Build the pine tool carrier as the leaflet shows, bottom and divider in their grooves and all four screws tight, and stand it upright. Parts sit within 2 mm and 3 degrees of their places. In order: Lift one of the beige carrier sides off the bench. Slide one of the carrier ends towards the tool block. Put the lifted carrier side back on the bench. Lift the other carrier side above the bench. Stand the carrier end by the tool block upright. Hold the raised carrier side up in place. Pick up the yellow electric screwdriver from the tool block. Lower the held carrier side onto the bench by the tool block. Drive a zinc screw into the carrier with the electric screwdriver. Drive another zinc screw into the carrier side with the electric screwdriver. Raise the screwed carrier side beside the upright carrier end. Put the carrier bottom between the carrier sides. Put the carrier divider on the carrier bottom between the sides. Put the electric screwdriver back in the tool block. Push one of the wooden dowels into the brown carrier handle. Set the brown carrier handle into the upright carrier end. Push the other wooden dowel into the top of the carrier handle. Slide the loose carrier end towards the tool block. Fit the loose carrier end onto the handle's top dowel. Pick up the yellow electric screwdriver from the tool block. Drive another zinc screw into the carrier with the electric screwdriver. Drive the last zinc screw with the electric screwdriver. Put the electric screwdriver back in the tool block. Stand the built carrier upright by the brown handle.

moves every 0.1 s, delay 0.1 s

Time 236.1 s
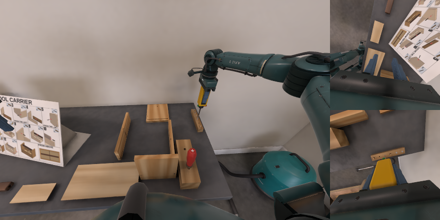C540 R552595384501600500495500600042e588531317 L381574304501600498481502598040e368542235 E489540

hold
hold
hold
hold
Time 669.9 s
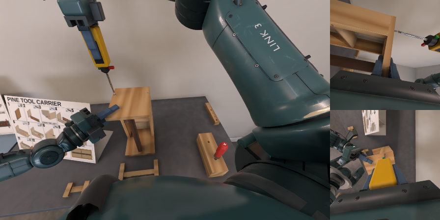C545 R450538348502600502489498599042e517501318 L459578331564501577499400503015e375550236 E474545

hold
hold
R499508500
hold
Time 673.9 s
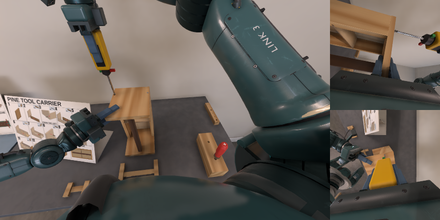C545 R450540349502600501489499599042e517502319 L459578331564501577499400503015e375550236 E474545

hold
R500512500
hold
hold
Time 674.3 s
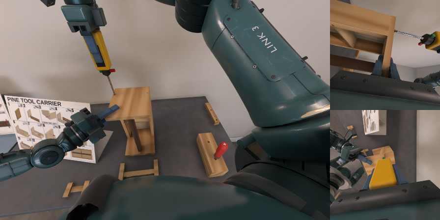C545 R450541349502600501489499599042e517502319 L459578331564501577499400503015e375550236 E474545

R499512500
hold
R500513500
hold
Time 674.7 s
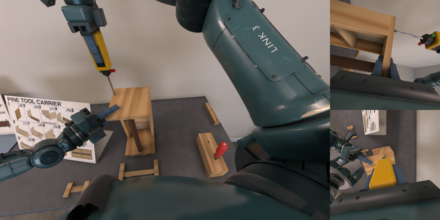C545 R450541348502600501489499599042e517502319 L459578331564501577499400503015e375550236 E474545

R499512501498501498500
hold
R499512501
hold
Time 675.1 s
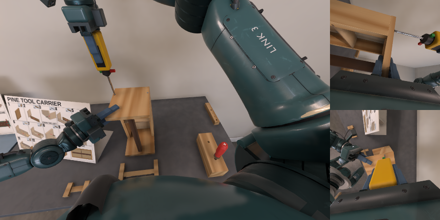C545 R450541349502600500489500599042e517502319 L459578331564501577499400503015e375550236 E474545

hold
hold
R500513500
hold
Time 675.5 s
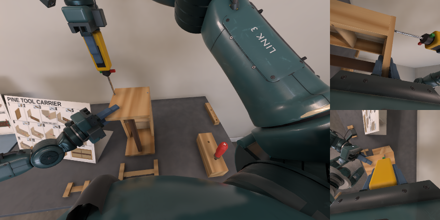C545 R450541349502600500489500599042e517502319 L459578331564501577499400503015e375550236 E474545

R499512501
hold
R499512501
hold
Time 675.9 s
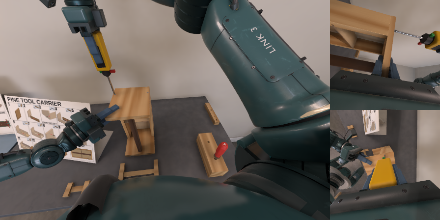C545 R450541349502600500489500599042e516503319 L459578331564501577499400503015e375550236 E474545

hold
R500512501
R500513501
hold
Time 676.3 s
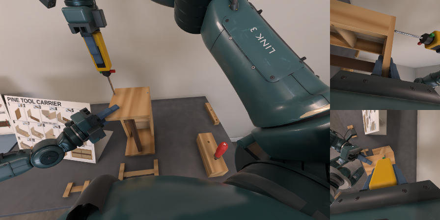C545 R450541349502600500489500599042e517503319 L459578331564501577499400503015e375550236 E474545

R499512501
hold
hold
R500512501
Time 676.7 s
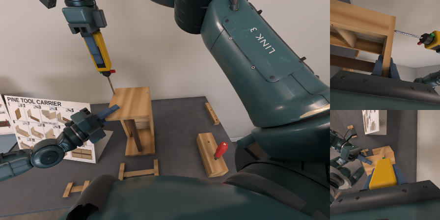C545 R449542349502600500489500599042e516503319 L459578331564501577499400503015e375550236 E474545

hold
hold
hold
R500513501
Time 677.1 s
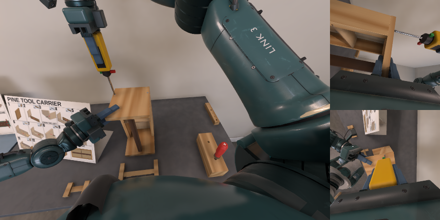C545 R450542349502600500488500599042e517503319 L459578331564501577499400503015e375550236 E474545

hold
R499512501
hold
hold
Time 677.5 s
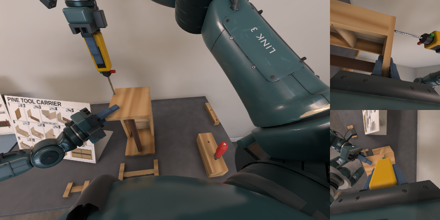C545 R449542349502600500488500599042e516503319 L459578331564501577499400503015e375550236 E474545

R500512501
hold
hold
hold
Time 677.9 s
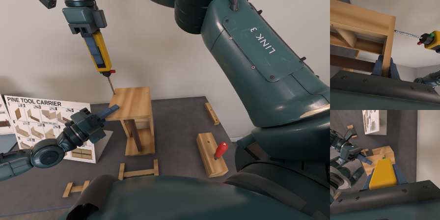C545 R450542349502600500488500599042e517503319 L459578331564501577499400503015e375550236 E474545

hold
hold
hold
hold
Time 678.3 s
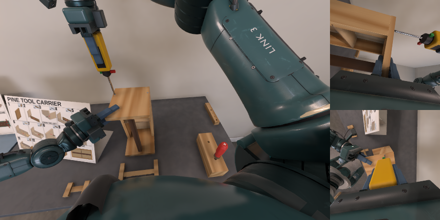C545 R450542349502600500488500599042e517503319 L459578331564501577499400503015e375550236 E474545

hold
hold
hold
hold
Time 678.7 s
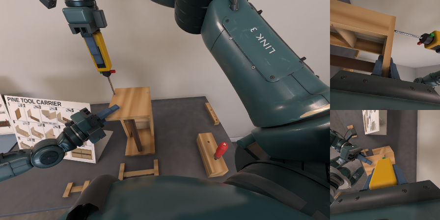C545 R450542349502600500488500599042e517503319 L459578331564501577499400503015e375550236 E474545

R499500501500500500500
hold
hold
hold
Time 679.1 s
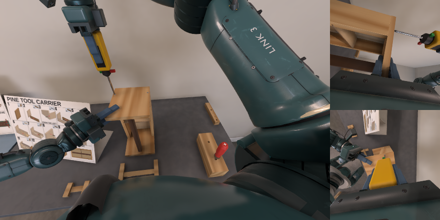C545 R450541349502600500488501599042e516503318 L459578330564501577499400503015e375550236 E474545

hold
R500499500500500500500
hold
hold
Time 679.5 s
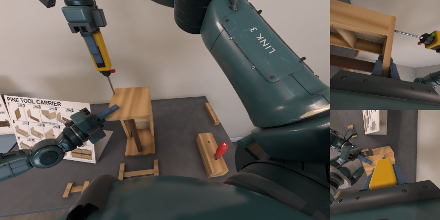C545 R450541348502600500488500599042e517503318 L459578330564501577499400503015e375550236 E474545

R500498500
hold
hold
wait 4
R500498500 L500501500500500500525
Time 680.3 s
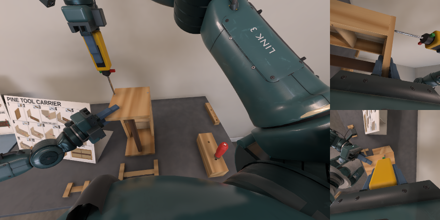C545 R450541348502600500488501599042e516503318 L459578330564501577499400503015e375550236 E474545

R500496500
R500493500
R501490499
R505488499
